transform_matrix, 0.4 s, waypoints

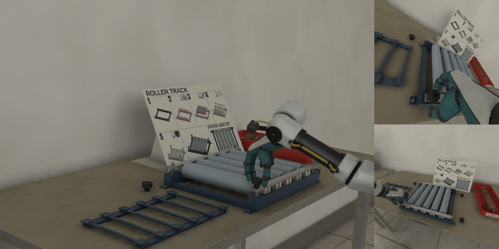R 502 -250 89, 0 0 -100, 76 -64 0, 47, tips 15 15 124, 24 77 125, 6 78 125, -10 40 66, -21 39 59. Base. Camera 90 1221 532, 39 -90 -19, -91 -40 5
matrix: 0.645 0.764 -0.004 0.502 0.764 -0.645 0.002 -0.250 -0.001 -0.005 -1.000 0.089; gripper: 0.047; thumb: 0.015 0.015 0.124; index: 0.024 0.077 0.125; middle: 0.006 0.078 0.125; ring: -0.010 0.040 0.066; little: -0.021 0.039 0.059
base: 0.000 0.000 0.000

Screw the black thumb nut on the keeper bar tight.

matrix: 0.101 0.995 0.001 0.502 0.995 -0.101 0.001 -0.250 0.001 0.001 -1.000 0.090; ring: -0.010 0.041 0.065
